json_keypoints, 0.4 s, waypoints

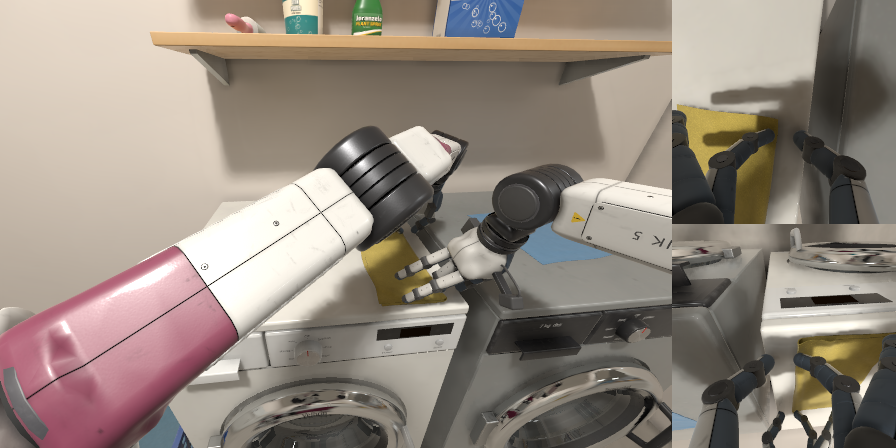R 720 117 872, 21 30 -93, -74 67 5, 21, tips 0 -20 145, 23 103 129, 0 19 146, -23 103 129. L 871 279 874, 21 28 -94, 74 -67 -3, 20, tips 0 20 145, 23 -102 129, 0 -18 147, -23 -102 129. Camera 289 57 1210, 68 55 -48, 63 -78 0
{"right": {"points": [695.5, 81.8, 984.2, 735.6, 103.5, 871.3, 705.2, 131.0, 873.3], "thumb": [0.0, -20.1, 145.2], "index": [23.0, 102.6, 129.0], "middle": [0.0, 18.7, 146.4], "ring": [-23.0, 102.7, 129.0]}, "left": {"points": [845.1, 244.8, 986.5, 885.5, 264.9, 873.5, 855.6, 292.1, 874.9], "thumb": [0.0, 19.8, 145.1], "index": [23.0, -102.1, 129.3], "middle": [0.0, -18.4, 146.5], "ring": [-23.0, -102.5, 128.9]}}

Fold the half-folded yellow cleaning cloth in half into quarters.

{"right": {"points": [694.2, 81.7, 996.3, 737.2, 99.9, 883.5, 704.0, 130.9, 885.0], "thumb": [0.0, -25.5, 145.1], "index": [23.0, 103.1, 128.9], "middle": [0.0, 23.3, 146.4], "ring": [-23.0, 102.8, 128.9]}, "left": {"points": [844.6, 244.2, 996.5, 887.9, 261.4, 883.7, 855.3, 292.8, 885.0], "thumb": [0.0, 24.8, 145.1], "index": [23.0, -102.2, 129.2], "middle": [0.0, -23.4, 146.5], "ring": [-23.0, -102.7, 128.7]}}
